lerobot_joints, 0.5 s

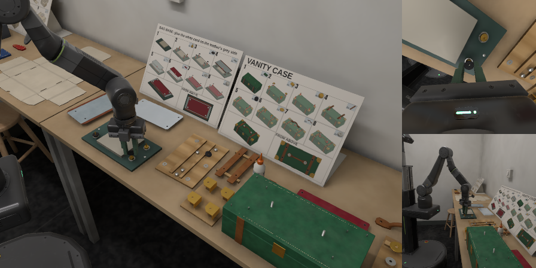R joints 2 41 95 0 45 121, 517 -83 48, 0 0 -100, 84 -54 0, 23. Torso joints 426. Base. Camera 312 -955 834, 37 68 -64, 88 -48 0
{"j1.pos": 2.1, "j2.pos": 40.9, "j3.pos": 94.8, "j4.pos": -0.3, "j5.pos": 44.6, "j6.pos": 120.8, "grip.pos": 21, "t1.pos": 425.5, "forward.pos": 0.0, "left.pos": 0.0, "turn_left.pos": 0.0}

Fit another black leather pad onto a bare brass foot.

{"j1.pos": 2.1, "j2.pos": 42.3, "j3.pos": 95.2, "j4.pos": -0.3, "j5.pos": 42.7, "j6.pos": 120.8, "grip.pos": 18, "t1.pos": 425.5, "forward.pos": 0.0, "left.pos": 0.0, "turn_left.pos": 0.0}
